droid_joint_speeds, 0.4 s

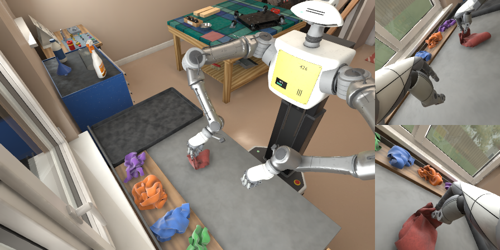R joints 90 36 -118 103 -152 67 -50, 635 -150 75, 23 -4 -97, 95 -19 24, 0, tips 17 41 135, 18 56 136, 7 49 68, -11 47 60. L joints 84 65 -124 126 8 -37 99, 542 176 132, 0 0 -100, -87 50 0, 23, tips 14 -23 134, 17 -79 136, 7 -47 80, -11 -44 72. Torso joints 779. Base. Camera 1027 449 1061, -37 -59 -72, -81 59 -7

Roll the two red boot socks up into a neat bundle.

[-0.02, -0.02, 0.00, 0.09, -0.08, 0.15, 0.09, 1.00, 0.000, 0.000, 0.000, 0.000, 0.000, 0.000, 0.000, 0.000, 0.000, 0.000, 0.000, 0.000, 0.00, 0.00, 0.00, 0.00, 0.00, 0.00, 0.00, 0.77, 0.000, 0.000, 0.000, 0.000, 0.000, 0.000, 0.000, 0.000, 0.000, 0.000, 0.000, 0.000, 0.000, 0.000, 0.000, 0.000]
